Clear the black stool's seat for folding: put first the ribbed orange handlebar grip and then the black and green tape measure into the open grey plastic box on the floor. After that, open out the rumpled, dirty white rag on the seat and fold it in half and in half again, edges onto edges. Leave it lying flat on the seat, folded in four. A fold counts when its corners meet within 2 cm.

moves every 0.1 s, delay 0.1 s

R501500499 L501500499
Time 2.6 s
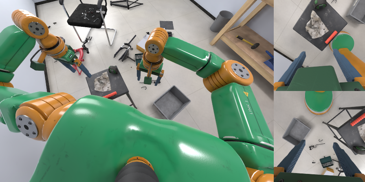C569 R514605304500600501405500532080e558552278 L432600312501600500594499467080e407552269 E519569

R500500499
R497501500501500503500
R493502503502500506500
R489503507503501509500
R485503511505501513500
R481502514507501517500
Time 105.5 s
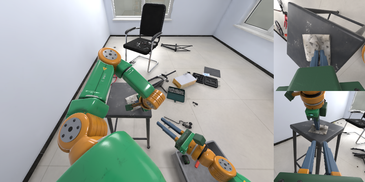C549 R528606296438524575577500564020e585575208 L501613325475583549538555426004e476542320 E546549

L500499498
L501499494
L502499490500500500512
L501497492
L501495495
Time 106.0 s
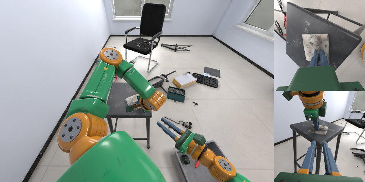C549 R528606296438524575577500564020e585575207 L502612323475583549538555426014e478542320 E546549

L503496492498500499500
L506498487496500498500
L507497485494500497500
L507495487493500497500
L504491492490500495500
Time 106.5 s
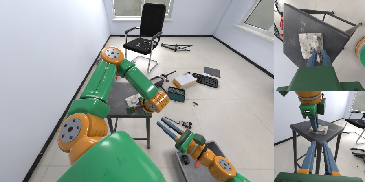C549 R528606296438524575577500564020e585575208 L504610317477586545540550423016e479541319 E546549

L501486496487499493500
L499483500486499492500
L498483503486500493522
L495481510486500493500
L491479517486500493536
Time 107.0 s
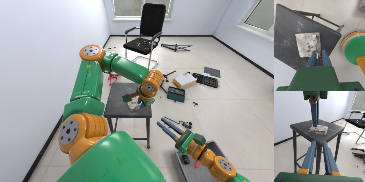C549 R528606296438524575577500564020e585575207 L505603316488597523544526414024e464540319 E546549

L488480521487500493500
L488482520488500494500
L492489512493500497500
L497496504
L499499500
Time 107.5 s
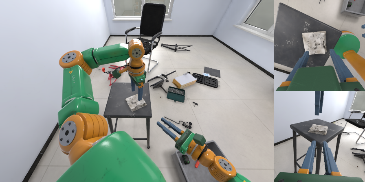C549 R528606296438524575577500564020e585575207 L500593325500600499546499411060e451543315 E546549

hold
L499501499501497500495
L499503499500487500500
L498506498500477500494
L497508497500472500500
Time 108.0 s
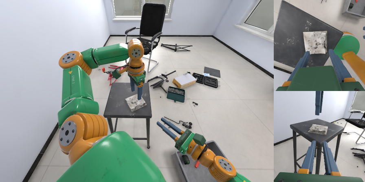C549 R528606296438524575577500564020e585575207 L500594325500600499553500415055e450543315 E546549

L497508497500471500495
L497507497500471501500e498499499
L497507497500471501495
L497508497500471500500
L497508497500471500495
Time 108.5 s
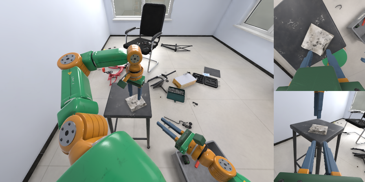C549 R528606296438524575577500564020e585575207 L498598324499600500589501455039e449544315 E546549

L497507497500471500500
L497507497500471500494
L498507497500471500500
L498508497501471500495
L498508497501472500500
